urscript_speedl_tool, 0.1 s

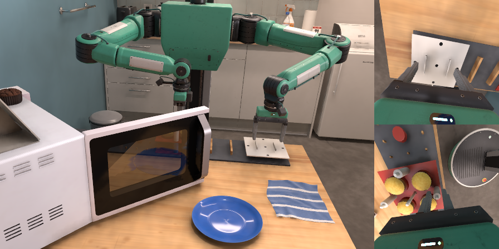R -7 532 1267, 0 100 1, 9 -1 100, 27. L 338 558 1163, -1 100 -1, -100 -1 8, 94. Base. Camera 634, 2 41 91, 100 -4 0

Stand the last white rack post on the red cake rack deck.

speedl(in_tool([0.003, -0.001, -0.006, 0.03, -0.04, 0.00]), a=5) # right
rq_move(193) # right
speedl(in_tool([0.000, 0.000, 0.000, 0.00, 0.00, 0.00]), a=5) # left
rq_move(38) # left
set_base([0.000, 0.000, 0.00])
